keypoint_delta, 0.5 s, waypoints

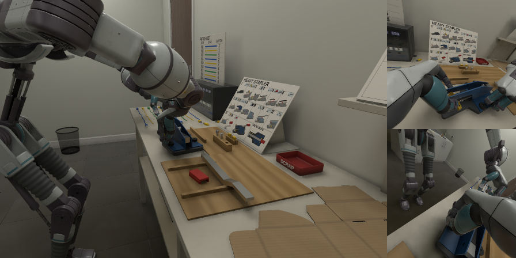R -102 343 930, 1 100 3, -62 -2 78, 0, tips 32 61 148, 33 69 154, 4 69 155. L -138 281 1132, 21 71 -67, -95 0 -30, 17, tips 21 -32 153, 23 -84 155, 9 -55 93. Camera 385, 0 30 96, 100 0 0

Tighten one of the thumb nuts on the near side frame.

R505500499522499473480499527t489468506i498517501m501519500 L501501499t500500500i500500500m500500500
